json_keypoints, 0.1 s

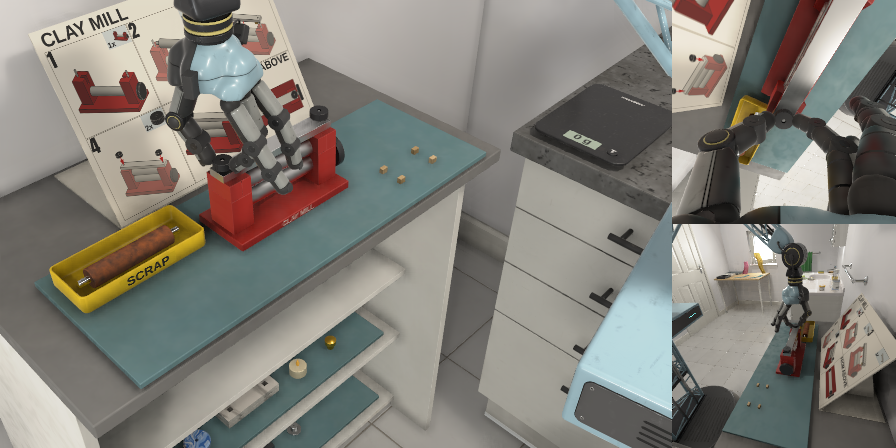R 716 97 148, 0 0 -100, -97 -25 0, 21, tips 0 -24 175, 30 94 176, 0 21 178, -30 103 173. Camera 101 723 736, 44 -64 -63, -82 -57 1
{"arm": {"points": [716.0, 96.6, 268.2, 735.7, 101.8, 148.1, 695.6, 91.4, 148.2], "thumb": [0.0, -23.8, 175.2], "index": [30.3, 94.0, 176.0], "middle": [0.0, 20.9, 178.1], "ring": [-30.3, 103.1, 173.3]}}

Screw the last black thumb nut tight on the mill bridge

{"arm": {"points": [716.1, 97.0, 270.0, 728.8, 97.5, 150.0, 702.6, 96.6, 150.0], "thumb": [0.0, -8.8, 170.0], "index": [30.3, 94.0, 175.9], "middle": [0.0, -5.0, 167.4], "ring": [-30.3, 108.1, 169.9]}}
